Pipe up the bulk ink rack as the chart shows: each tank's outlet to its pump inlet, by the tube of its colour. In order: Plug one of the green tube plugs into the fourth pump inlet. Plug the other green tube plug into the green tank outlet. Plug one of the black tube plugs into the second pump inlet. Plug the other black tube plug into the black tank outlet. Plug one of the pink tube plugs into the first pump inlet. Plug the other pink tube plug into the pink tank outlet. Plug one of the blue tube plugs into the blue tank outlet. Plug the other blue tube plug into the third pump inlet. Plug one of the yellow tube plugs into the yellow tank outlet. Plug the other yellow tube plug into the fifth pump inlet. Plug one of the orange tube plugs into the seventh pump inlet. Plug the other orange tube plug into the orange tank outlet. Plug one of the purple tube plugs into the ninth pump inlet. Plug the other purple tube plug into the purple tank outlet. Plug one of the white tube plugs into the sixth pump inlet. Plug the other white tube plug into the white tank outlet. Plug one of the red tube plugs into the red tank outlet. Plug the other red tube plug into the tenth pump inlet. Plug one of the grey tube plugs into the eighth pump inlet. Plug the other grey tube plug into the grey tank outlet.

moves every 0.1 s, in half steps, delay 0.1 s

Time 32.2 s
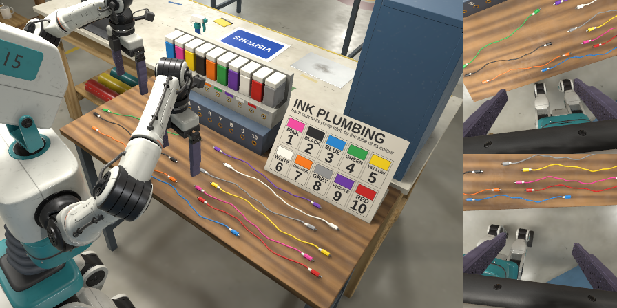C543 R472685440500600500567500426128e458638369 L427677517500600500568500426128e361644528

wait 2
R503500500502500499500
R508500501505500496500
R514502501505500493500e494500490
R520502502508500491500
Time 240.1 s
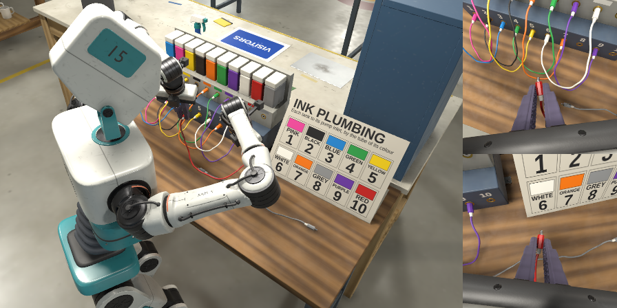C543 R529734495531593521557500418013e524671406 L465717529508593536598499479013e413651561

R478534578502476501500 L486498544499522502500
R481536577501476498500 L486500542502520501500
R484542575501478498500 L486500538502520501500
R489544570502480501500 L489500532500518500500e455520521
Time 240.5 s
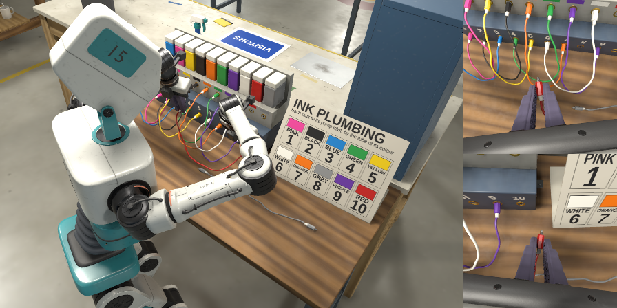C543 R524742513526593527572499431013e523676420 L462717539514593534593500463013e402658569

R497542563502484501500 L492500527500514500500
R504536553503490499500 L493500519502510501500
R509528542501494498500 L497500512
R512520530 L499500506500502500500
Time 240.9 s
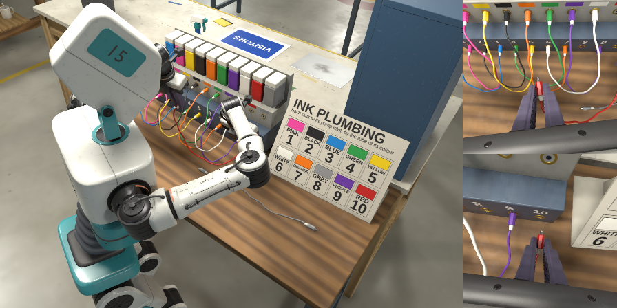C543 R523751526523593530579500438013e521682431 L460717544517593533589500453013e394662573

R512512521
R507506512 L499500502
R504502506 L500500500
R502500501502498501500 L500500500500502500500
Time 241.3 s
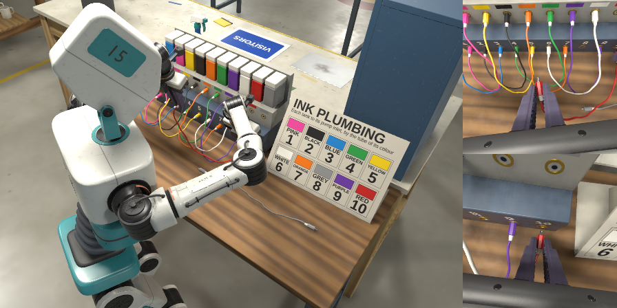C543 R525754530523593530579500439013e520685436 L460717545517593533588500453013e393663573

hold
R501500498500500500500
R500500500
R503502504
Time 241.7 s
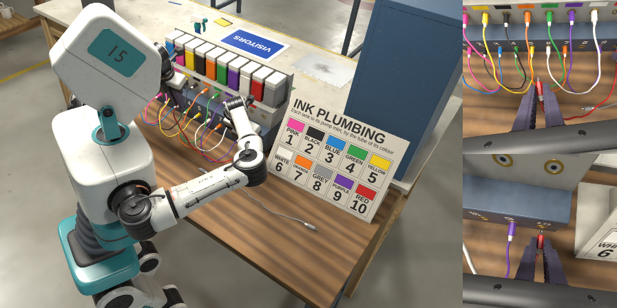C543 R525754530523593530580500439013e520685435 L460717545518593533588500452013e393663573

R504502506
R505502507
R505500507
R505500507
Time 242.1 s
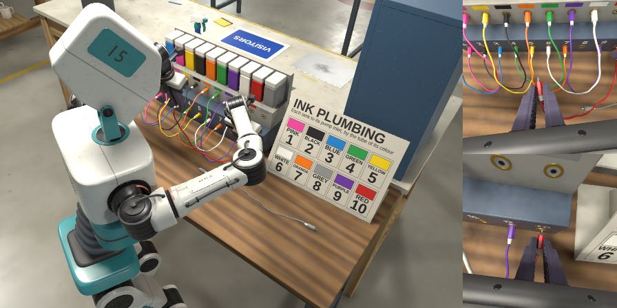C543 R527754532523593530579500439013e520686437 L460717545518593533588500452013e393663573

R508500506
R507500508
R509502509
R511502510
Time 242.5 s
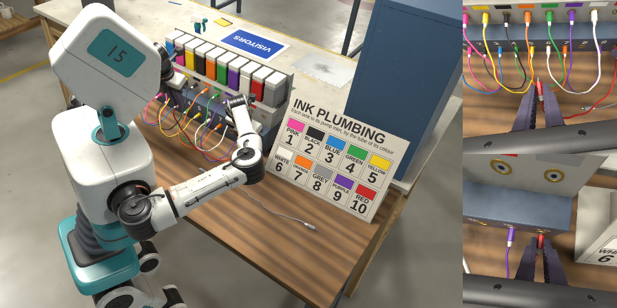C543 R527754533522593530580500439013e519686438 L460717545518593533588500452013e393663573

R512502512
R513502515
R513502515
hold
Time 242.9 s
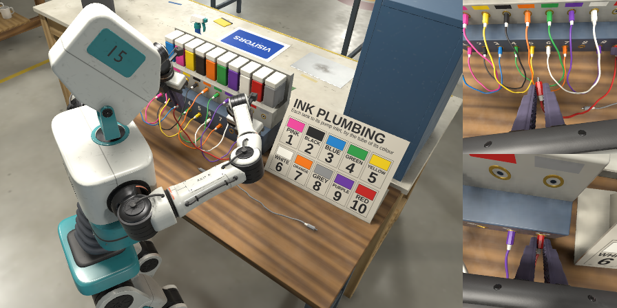C543 R528754534522593529580500439013e518686439 L460717545518593533588500452013e393663573

hold
hold
R505502504504500497500
R500502500504500497514
R501502498503500499513
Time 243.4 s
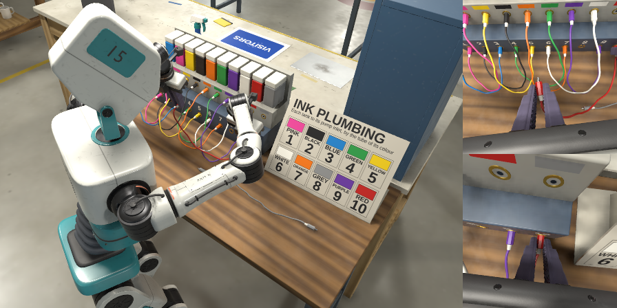C543 R528754534522593529580500439013e518686439 L460717545518593533588500452013e393663573

hold
R498500499
hold
hold
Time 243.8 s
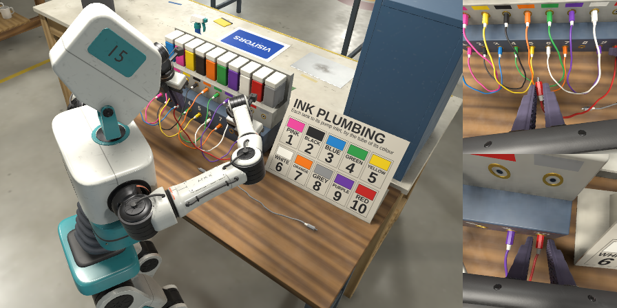C543 R528754534523593530580500439027e519686438 L460717545518593533588500452013e393663573

hold
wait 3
R499492497
R497482492 L501500498
R495464482500502500500 L504500497
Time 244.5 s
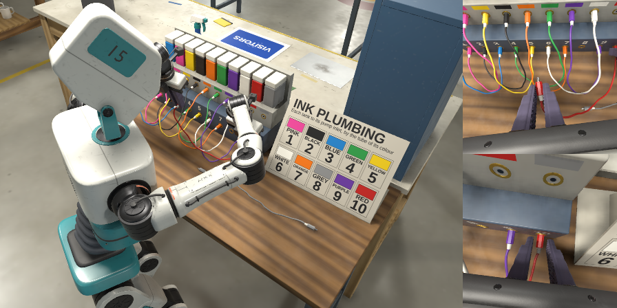C543 R528754533523593530580500439026e519686438 L460717545518593533588500452013e393663573

R495448473500506500500 L509500495
R498440457500510500500 L517498493500502500500
R503440444500514500500 L526498488
R510444434498518499500 L535498483500504500500
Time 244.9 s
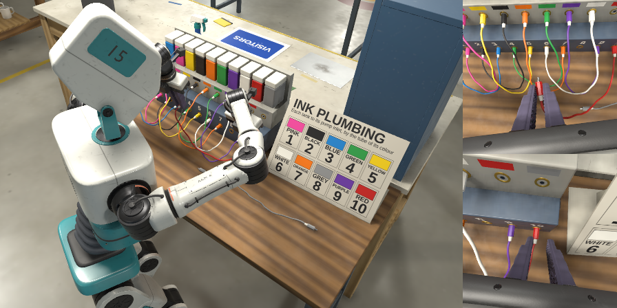C543 R527743527524592530577500436026e520680432 L462717544518593533588500452013e395662573

R517452426497522501500e506462445 L540500481501504498500
R524462423499526502500 L544500481499504497500
R529472421499530502500 L547500480498504499500
R533480422497530501500 L549502481500504500500
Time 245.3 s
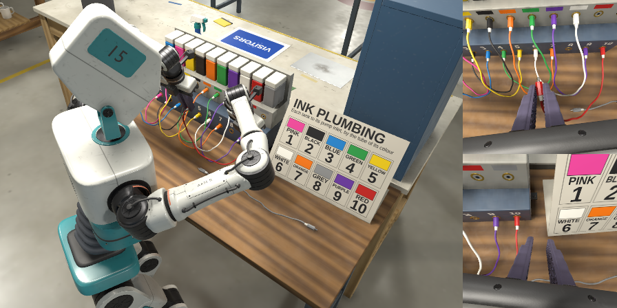C543 R530732511529592525565500424026e522672420 L470716540519593532586500450013e404660570

R536486424497532501500 L550502484501504498500e540488481
R539490428500532500500 L549502486501504498500
R539494432500532500500 L546504487500504500500
R541498433497532501500 L548506487500504500500
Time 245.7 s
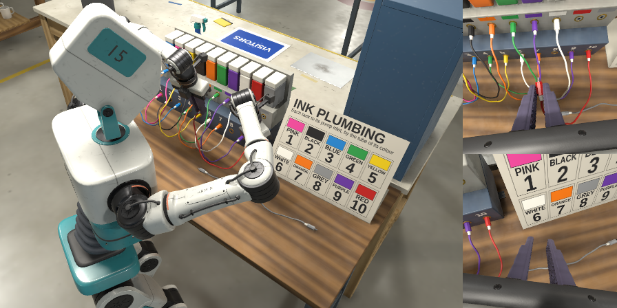C543 R538729494534592518545501411026e524670408 L481717536520593532585500447013e413658566

R541500438497532501500 L550504488501504498500
R542504440500532500500 L546504491501504498500
R542508440500532500500 L544504492499504497500
R542510440498532499500 L543506494498504499500
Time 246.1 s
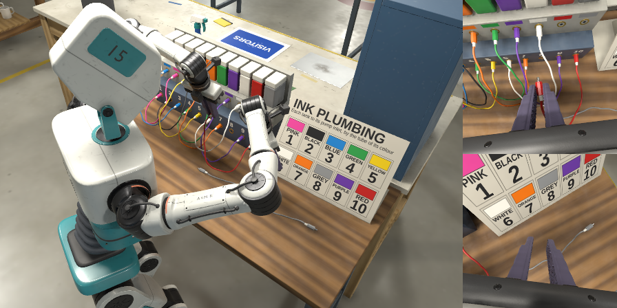C543 R547729480537593509522501402026e524671399 L492718534520593531583500445013e422658562

R543512443498532499500e499500475 L542508496500504500500
R541514446500532500500 L543510498
R539516450500532500500 L542512500501502498500
R539520450498532499500 L539514506501504498500
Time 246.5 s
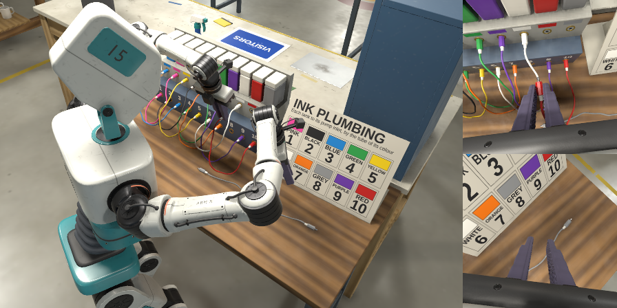C543 R557731467538593499497501400026e524672393 L501720533521593530582500443013e429660559

R541520451498532499500 L538514509
R539524455500532500500 L535514515500502500500
R540530457500532500503 L535512519
R539536461500530500500 L536516526501502498500
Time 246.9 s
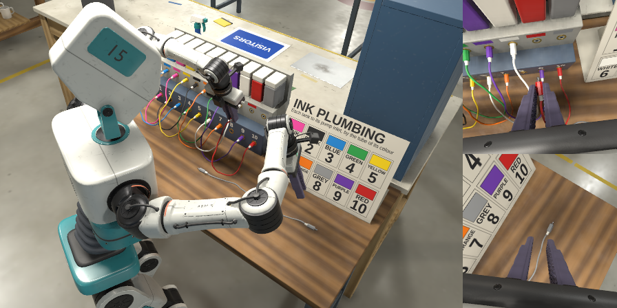C543 R566736457536593490472500404026e525675390 L510723535522593530581500441013e434662557

R536542466500530500500 L535520532501502498500
R529548472500526500500 L531520537
R522548482499520497495 L527518542
R514542489499514497500 L521514539
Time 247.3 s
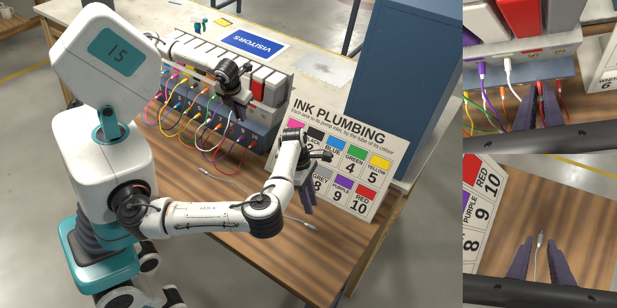C543 R574745449532593482451500413029e526679391 L518727542522593530580500440013e437666557

R506536496500508500500 L516510532
R501526498500504500505 L510504520
R501516498 L506500512500502500500
R500508500 L503500504
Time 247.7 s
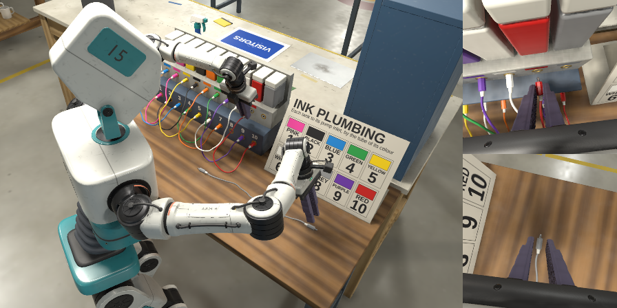C543 R576753447531593479445500417024e527683392 L521729548522593530580500440013e437669558

L502500501
hold
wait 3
L502500501
L505498504
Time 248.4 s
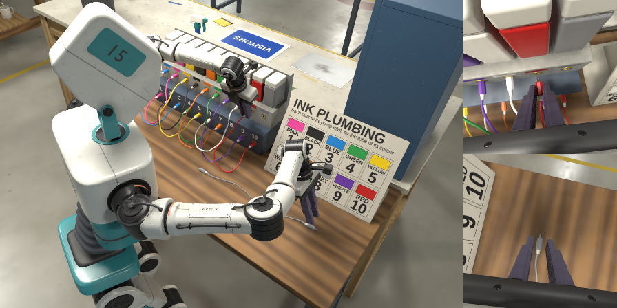C543 R576755447532593479445500417024e527683392 L522729549522593530580500440013e437669558

L507498508
L505498509
L505500507
L505500507
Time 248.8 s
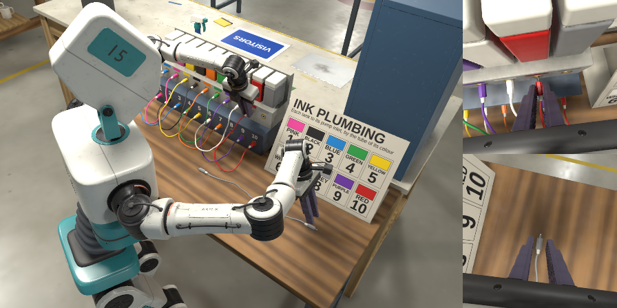C543 R576754447532593479445500417024e527683392 L523729550522593530580500440013e438669558

L507500508
R500500500 L509500509
L508500511
L510500511
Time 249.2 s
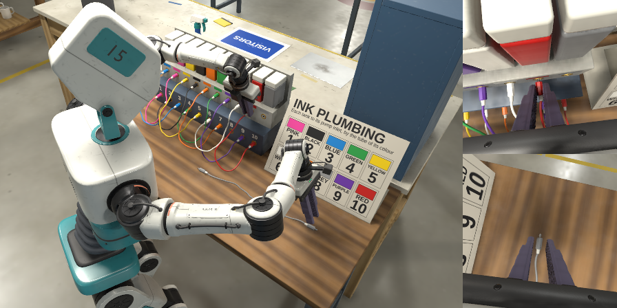C543 R575754447532593479445500417024e527683392 L524729551522593529580500440013e438670557

L511500514
L515500516
L513500515
L510500511
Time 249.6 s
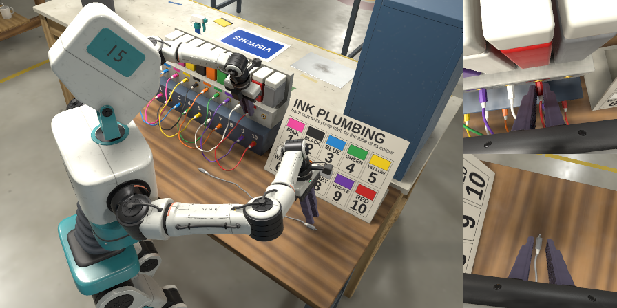C543 R575754447532593479445500417024e527683392 L524729553521593529580501440013e439670557

hold
hold
L505500507e496492500
L504500502502500496515
L504500502502500496513
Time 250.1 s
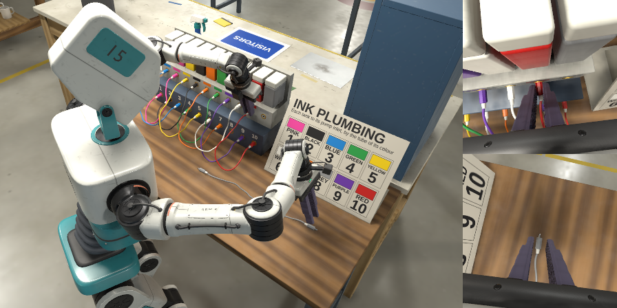C543 R575754447532593479445500417024e527683392 L524729553521593529580501440013e439670556

hold
hold
hold
L500500500
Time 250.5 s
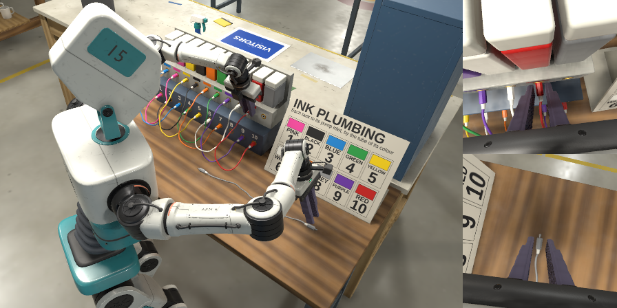C543 R576754447532593479445500417024e527683392 L525729553522593530580500440026e439669557

hold
hold
hold
L495490496500498500500
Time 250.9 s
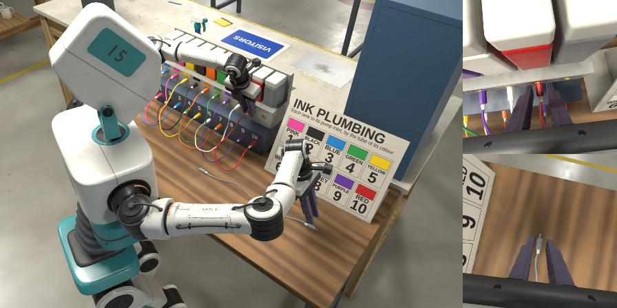C543 R576754447532593479445500417024e527683392 L525729553523593530580500440026e438669557

L492480489
L484468479500492500500
L474458470500484500500
L466458464500476500500
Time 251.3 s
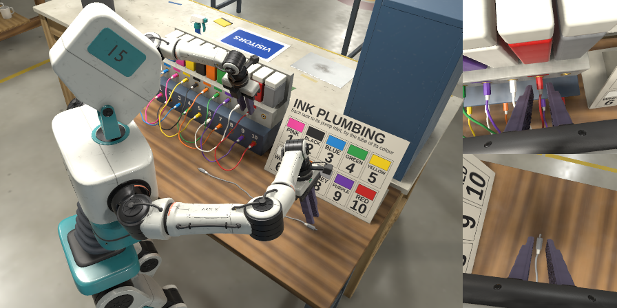C543 R576754447531593479445500417024e527683392 L522723549521593531583500444026e438667556

L459468460499470502500
L459478461499468502500
L462484460500468500500
L465488461500468500500
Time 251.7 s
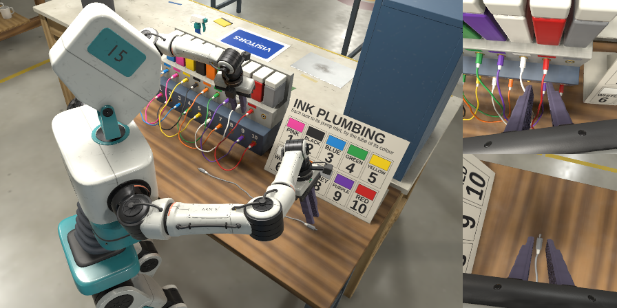C543 R576754447531593479445500417024e527683392 L513717541514593535593500464026e437661552

L464492463499468502500
L467498467499468502500
L470502466500468500500e507486477
Re498494499 L470504466500468500500e504478473
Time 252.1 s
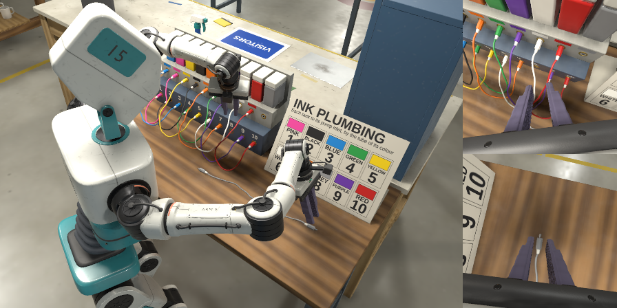C543 R576754447532593479445500417024e527683392 L506715533505593537599500488026e439658548

L470506466499468502500e503476470
L471508468499468502500
L472510471500468500500
L472512471500468500500
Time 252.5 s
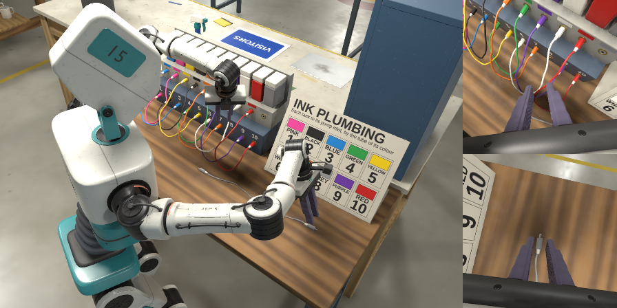C543 R575754447532593479445500417024e527682392 L499717525495593537599500513026e440654542

L472514471500466500500
L474518472498466499500
L474522472497468501500
L474526472499468502500
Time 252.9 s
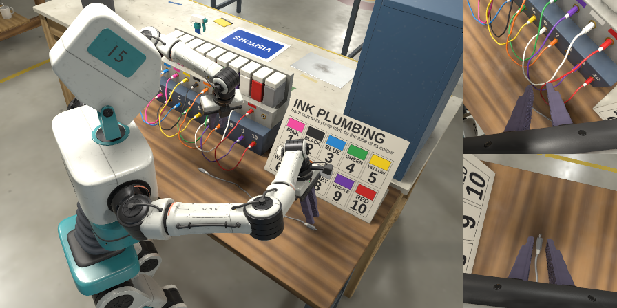C543 R576754447532593479445500417024e527682392 L493720519487593534593499538026e441653540

L475528473500468500500e507500490
L477530474500468500500
L476534475500468500500
L478542476500468500500
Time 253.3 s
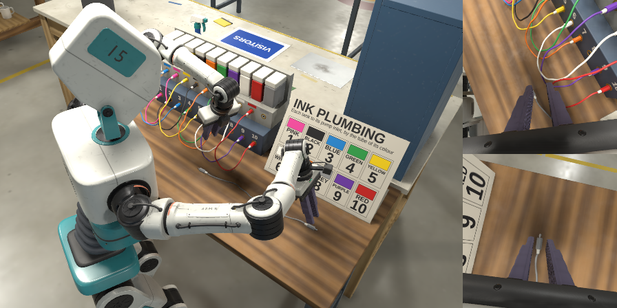C543 R575754447532593479445500417024e527682392 L487727513478593530580500560026e443654538

L480548477498468499503
L482558478498468499500
L482566482499470502500
L490566489499478502500
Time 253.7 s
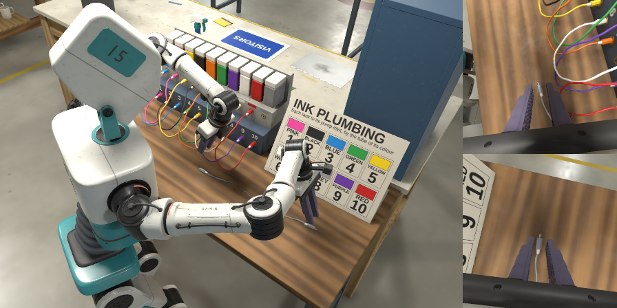C543 R575754447532593479445500417024e527682392 L483739508471593524563500578026e446658538

L495560496498484499503
L500550500499490497495e510516503
L502540501
L502526501500500500500
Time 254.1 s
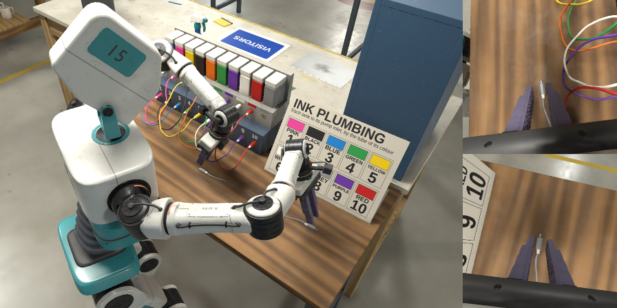C543 R576754447532593479445500417024e527682392 L482751507469593520554500584024e449663539

L504516502
hold
hold
L500500500
